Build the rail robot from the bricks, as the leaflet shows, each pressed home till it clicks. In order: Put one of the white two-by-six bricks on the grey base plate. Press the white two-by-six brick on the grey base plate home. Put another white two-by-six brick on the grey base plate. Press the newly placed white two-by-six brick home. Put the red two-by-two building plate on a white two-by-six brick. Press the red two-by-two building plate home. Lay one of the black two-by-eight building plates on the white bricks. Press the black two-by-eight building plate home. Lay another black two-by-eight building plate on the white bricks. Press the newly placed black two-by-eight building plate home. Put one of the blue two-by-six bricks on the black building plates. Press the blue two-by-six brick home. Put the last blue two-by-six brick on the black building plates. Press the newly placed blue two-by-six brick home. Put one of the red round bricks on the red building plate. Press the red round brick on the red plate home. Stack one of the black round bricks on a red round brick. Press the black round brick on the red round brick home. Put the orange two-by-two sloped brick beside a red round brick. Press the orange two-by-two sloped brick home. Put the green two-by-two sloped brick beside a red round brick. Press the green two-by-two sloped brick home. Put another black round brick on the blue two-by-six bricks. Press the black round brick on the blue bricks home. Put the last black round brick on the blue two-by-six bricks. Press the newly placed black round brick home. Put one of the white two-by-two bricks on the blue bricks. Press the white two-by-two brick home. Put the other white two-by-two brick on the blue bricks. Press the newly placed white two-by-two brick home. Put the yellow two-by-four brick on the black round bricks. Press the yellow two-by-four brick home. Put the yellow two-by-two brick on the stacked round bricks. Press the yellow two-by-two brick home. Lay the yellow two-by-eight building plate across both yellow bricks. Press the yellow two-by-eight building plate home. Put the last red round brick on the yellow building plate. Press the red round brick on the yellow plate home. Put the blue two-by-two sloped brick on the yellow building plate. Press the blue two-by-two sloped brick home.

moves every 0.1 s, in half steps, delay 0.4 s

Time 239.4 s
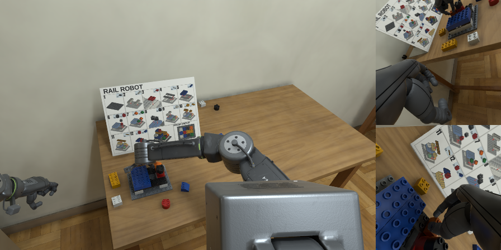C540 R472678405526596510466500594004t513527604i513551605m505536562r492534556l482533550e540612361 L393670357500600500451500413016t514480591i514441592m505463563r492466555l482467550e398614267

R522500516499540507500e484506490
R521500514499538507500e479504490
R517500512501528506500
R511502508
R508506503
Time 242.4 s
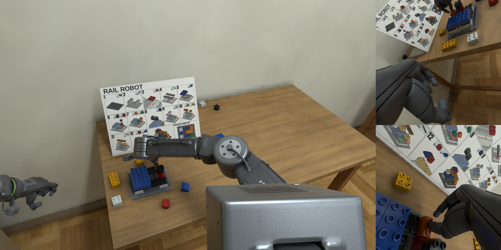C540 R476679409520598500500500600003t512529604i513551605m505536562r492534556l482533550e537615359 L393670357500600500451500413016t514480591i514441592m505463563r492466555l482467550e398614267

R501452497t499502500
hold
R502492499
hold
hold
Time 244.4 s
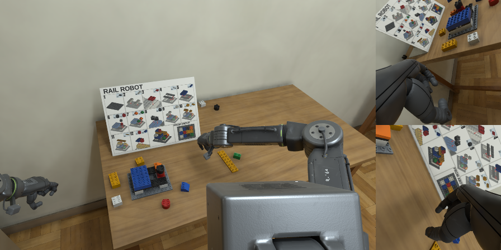C540 R532676422517597518431499572019t512518605i513561605m505536562r492534556l482533550e602605361 L393670357500600500451500413016t514480591i514441592m505463563r492466555l482467550e398615267

R593508525504462498500
R554504513502476499500
R524502504
hold
hold
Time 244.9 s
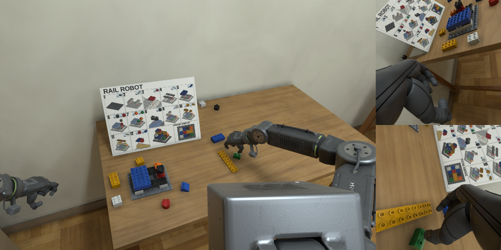C540 R560679428511596525409499542028t512512605i512567605m505536562r492534556l482533550e618613352 L393670357500600500451500413016t514480591i514441592m505463563r492466555l482467550e398615267

hold
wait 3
R498498496
hold
hold
R499500498
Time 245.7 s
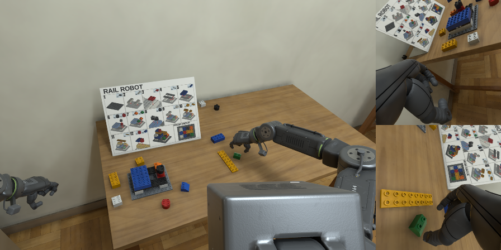C540 R563679429510596525407499537029t512511605i512568605m505536562r492534556l482533550e619614351 L393670357500600500451500413016t514480591i514441592m505463563r492466555l482467550e398615267

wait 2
R502514499
R503530501
R504544503
R502546504
R501546502
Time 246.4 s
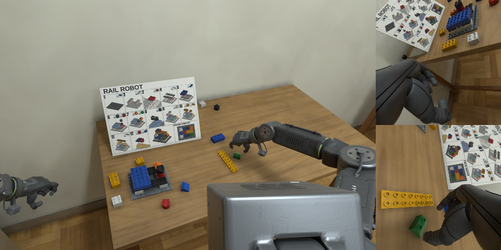C540 R563679429510596525407500537029t512511605i512568605m505536562r492534556l482533550e619615351 L393670357500600500451500413016t514480591i514441592m505463563r492466555l482467550e398615267

R500540500t500504500i500497500
R502530499t500506500i500495500
R502516499t500506500i500495500
Rt500505500i500495500
R500500500t500505500i500495500
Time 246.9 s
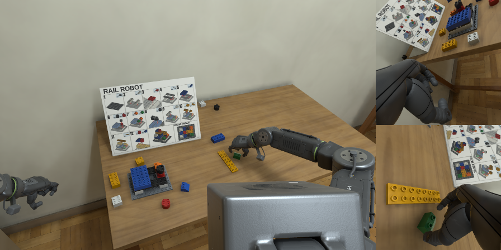C540 R563688430510596525407499537029t512511605i512568605m505536562r492534556l482533550e617619353 L393670357500600500451500413016t514480591i514441592m505463563r492466555l482467550e398615267

Rt500505500i500495500
Rt500505500i500495500
Rt501503499i501497499r500500499
Rt501507498i501493498m500500499r500500498l500500499
R501488497t501511497i501489498m500500497r500500497l500500498e497492504
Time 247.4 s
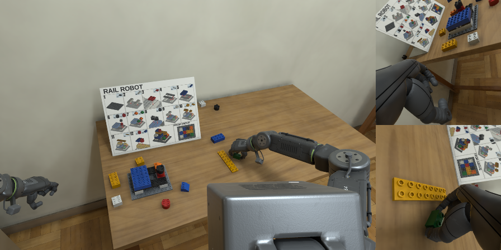C540 R564692430510596525407500537018t512518605i512561605m505536562r492534556l482533550e616620353 L393670357500600500451500413016t514480591i514441592m505463563r492466555l482467550e398615267

R500474500i501490498e500484500
R499456498i501490498m500500497r500500498l501500498e504478498
R497444499m500500497r500500498l501500498e505476497
R499446498r500500498e505480497
R501456497500498500500e503486496
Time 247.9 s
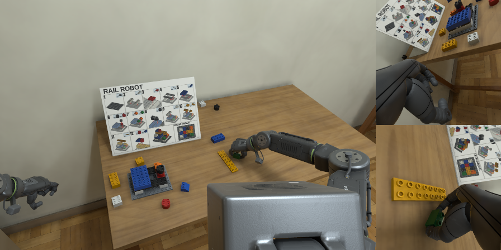C540 R563690430510596525407499537015t513520604i512560605m505536560r492534553l482533548e616619353 L393670357500600500451500413016t514480591i514441592m505463563r492466555l482467550e398615267

R502472499m500500497r500500498l500500498e501490497
hold
hold
Rm500501498r500501498l500501498
hold
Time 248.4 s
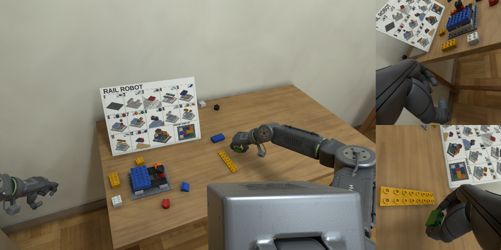C540 R563681430510596526407499537015t513520604i512560605m505536556r492533551l483533546e618615352 L393670357500600500451500413016t514480591i514441592m505463563r492466555l482467550e398614267

hold
R479494488500508500500
R454488476500514500500t500510498r500501499l500501499
R414486458500524500500
R387484445500530500500e466470522
R369482436500536500500e451480531
R365480432500538500500r499501499e445486532
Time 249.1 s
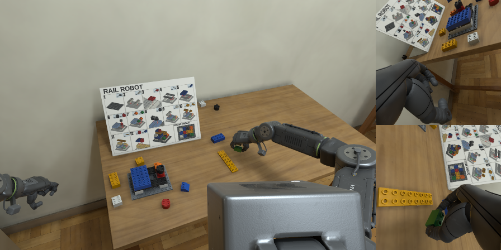C540 R562680430510596525408500538016t513520604i512560605m505537553r492534548l482534543e618613353 L393670357500600500451500413016t514480591i514441592m505463563r492466555l482467550e398614267

R366478429501538502500e426490540
R365480427501538502500
R367480428501540502500
R368480430501540502500
R368482430501538502500e364488537
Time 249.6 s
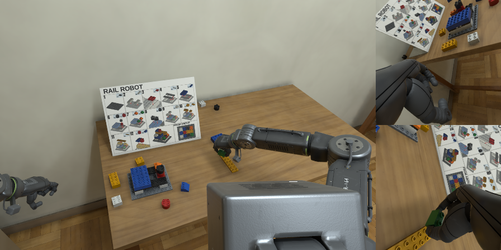C540 R538677418516596522419501558016t512520604i512560605m505537553r491536547l482535542e608609358 L393670357500600500451500413016t514480591i514441592m505463563r492466555l482467550e398615267

R367484428501538502500e355482528
R367484428500538500500e340472516
R370482429500538500500e331456498
R376486432500536500500e326450480
R387496440502532499500e344468471
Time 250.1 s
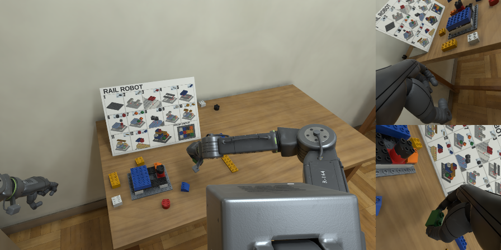C540 R510673403521596517438500578016t512520604i512560605m505537553r491536547l482535542e584606366 L393670357500600500451500413016t514480591i514441592m505463563r492466555l482467550e398615267

R417514455503524501500e382498474
R447532471501516502500
R475544486
R491548496
R497540499
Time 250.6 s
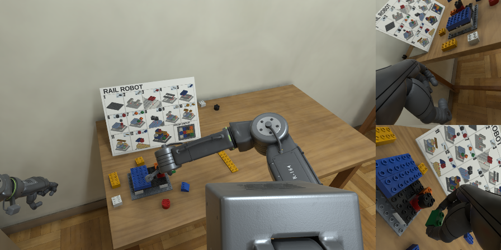C540 R484671389525596511460500592016t512520604i512560605m505537553r491536547l482535542e551599363 L392670357500600500451500413016t514480591i514441592m505463563r492466555l482467550e398614267

R500528500
R500514500500500500500
hold
R502500499
hold
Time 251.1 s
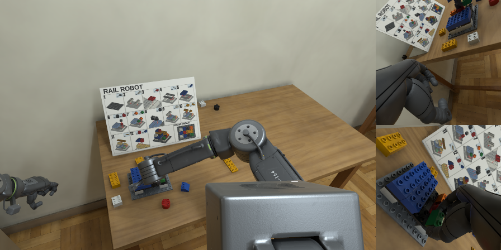C540 R479680387525596510465500594016t512520604i512560605m505537553r491536547l482535542e546605362 L393670357500600500451500413016t514480591i514441592m505463563r492466555l482467550e398614267

hold
hold
hold
R504498500
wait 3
R501504506500502500500
R499508512500504500500t500508498i501492498
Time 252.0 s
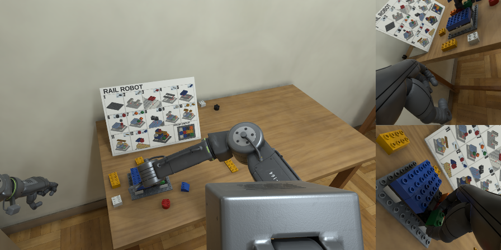C540 R478681387526596510465500594016t512520604i512560605m505537553r491536547l482535542e545606362 L393670357500600500451500413016t514480591i514441592m505463563r492466555l482467550e398614267

R498510510t500503500i500497500
R498508505t500499500i500501500
Rt500499500i500501500
Rt500498500i500502500
Rt500498500i500502500
